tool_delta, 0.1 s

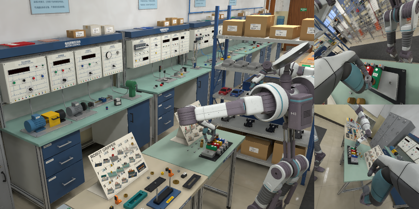R 882 785 2517, 0 100 0, -93 0 -36, 22, tips 24 29 133, 25 88 135, 9 54 92. L 412 1050 2112, 2 100 1, -98 2 -18, 8, tips 22 -38 153, 24 -77 155, 9 -56 79. Base. Camera 1169, 0 34 94, 100 0 0

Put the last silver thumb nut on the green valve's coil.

R500500500500500500501t500500500i500500500m500499500 L499500500500500500492t501495499i501506498m500500500 B500500500
